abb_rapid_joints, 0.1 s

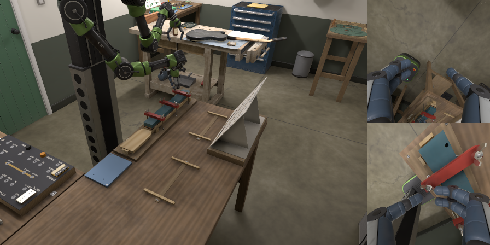R joints -55 25 73 40 -99 91, 330 255 982, 0 0 -100, 87 -50 0, 20, tips 0 -19 129, 12 18 131, -12 18 131. L joints 98 19 111 39 -108 131, 79 701 1147, 0 0 -100, 87 50 0, 71, tips 0 45 145, 12 -43 146, -12 -44 146. Torso joints 782. Base. Camera 1129 -1088 1787, -39 72 -57, 88 48 2
T_ROB_R: MoveAbsJ [-54.8,24.9,72.5,40.3,-98.9,90.7], vmax, fine, tool0;
T_ROB_R: g_MoveTo 20.3;
T_ROB_R: Set_thumb [0.0,-19.5,129.3];
T_ROB_R: Set_index [11.5,18.1,130.8];
T_ROB_R: Set_middle [-11.5,17.8,130.6];
T_ROB_L: MoveAbsJ [98.2,19.1,110.8,38.8,-107.8,131.2], vmax, fine, tool0;
T_ROB_L: g_MoveTo 71.4;
T_ROB_L: Set_thumb [0.0,45.1,145.4];
T_ROB_L: Set_index [11.5,-43.1,146.2];
T_ROB_L: Set_middle [-11.5,-43.8,146.3];
Set_torso [781.7];
Set_base [0.0,0.0,0.0];

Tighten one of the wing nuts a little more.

T_ROB_R: MoveAbsJ [-54.8,25.0,72.3,40.2,-98.7,90.7], vmax, fine, tool0;
T_ROB_R: g_MoveTo 20.2;
T_ROB_R: Set_index [11.5,18.9,130.8];
T_ROB_R: Set_middle [-11.5,17.9,130.5];
T_ROB_L: Set_thumb [0.0,45.6,144.9];
T_ROB_L: Set_index [11.5,-43.5,146.2];
T_ROB_L: Set_middle [-11.5,-43.4,146.2];
